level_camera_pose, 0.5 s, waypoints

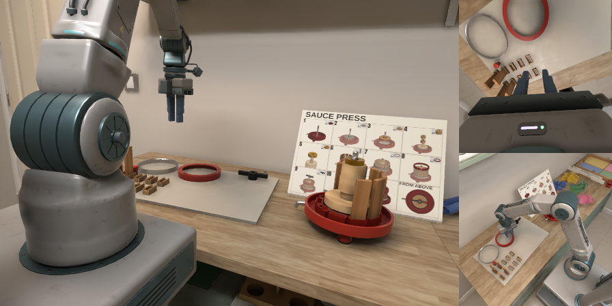R -165 110 856, 0 100 0, 77 0 -63, 28. Base. Camera 344, 1 24 97, 100 -4 0
R459527464500600500577500437028 B500500500

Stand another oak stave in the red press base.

R421541474500600500593500463028
